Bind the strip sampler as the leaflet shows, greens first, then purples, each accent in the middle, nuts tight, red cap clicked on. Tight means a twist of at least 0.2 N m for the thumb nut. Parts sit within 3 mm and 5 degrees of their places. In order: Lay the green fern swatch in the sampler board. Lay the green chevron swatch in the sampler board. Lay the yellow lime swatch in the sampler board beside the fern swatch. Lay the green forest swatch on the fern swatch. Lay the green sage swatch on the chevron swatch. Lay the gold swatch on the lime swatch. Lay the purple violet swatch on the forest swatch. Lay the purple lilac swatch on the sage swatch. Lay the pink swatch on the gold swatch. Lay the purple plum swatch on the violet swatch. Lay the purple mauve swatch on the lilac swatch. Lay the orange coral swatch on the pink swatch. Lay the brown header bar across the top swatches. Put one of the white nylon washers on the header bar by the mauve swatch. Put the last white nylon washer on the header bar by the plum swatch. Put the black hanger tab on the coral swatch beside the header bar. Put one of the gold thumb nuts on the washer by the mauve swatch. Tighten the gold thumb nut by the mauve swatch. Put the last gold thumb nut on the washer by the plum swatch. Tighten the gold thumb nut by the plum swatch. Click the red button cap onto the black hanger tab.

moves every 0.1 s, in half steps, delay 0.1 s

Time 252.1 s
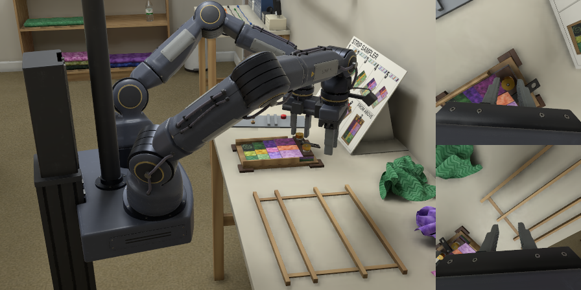C526 R570658563500600500458500409037e519589504 L564685644500600500597500478033e494595662

L496498500500390500500
L498498500500390500500
L498498500500390500500
L498498500500390500500
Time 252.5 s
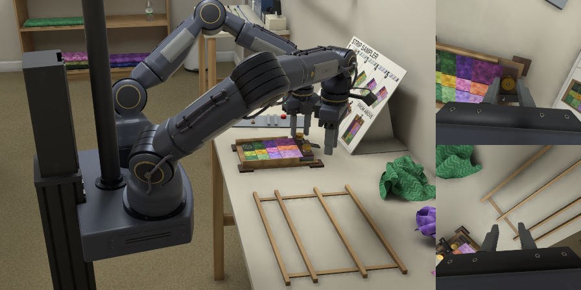C526 R570658563500600500458500409037e519589504 L564684644500600500590500544033e494592657

L498498500500390500500
L498500500500390500500
L498498500500390500500
L498498500500388500500
